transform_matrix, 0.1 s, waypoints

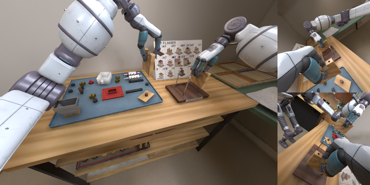R 734 -436 135, 1 0 -100, -16 99 0, 12, tips 21 40 153, 29 72 154, 6 72 154. L 719 -108 252, 0 0 -100, -14 99 0, 12, tips 20 -41 153, 28 -73 154, 5 -73 155. Camera 263 -9 402, 78 -8 -62, -11 -99 0
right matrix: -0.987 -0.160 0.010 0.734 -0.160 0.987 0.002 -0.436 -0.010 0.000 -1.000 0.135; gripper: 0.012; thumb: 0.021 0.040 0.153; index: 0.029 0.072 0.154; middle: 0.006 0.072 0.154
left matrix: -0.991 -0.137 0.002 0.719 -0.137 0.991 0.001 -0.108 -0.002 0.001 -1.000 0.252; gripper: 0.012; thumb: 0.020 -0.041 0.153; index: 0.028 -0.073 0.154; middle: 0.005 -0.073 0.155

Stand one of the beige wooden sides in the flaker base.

right matrix: -0.987 -0.161 0.000 0.736 -0.161 0.987 -0.008 -0.436 0.002 -0.008 -1.000 0.129; gripper: 0.001; thumb: 0.025 0.071 0.141; index: 0.029 0.050 0.145; middle: 0.006 0.063 0.150
left matrix: -0.988 -0.153 0.000 0.719 -0.153 0.988 -0.001 -0.107 0.000 -0.001 -1.000 0.252; gripper: 0.000; thumb: 0.022 -0.073 0.140; index: 0.029 -0.048 0.143; middle: 0.006 -0.064 0.150
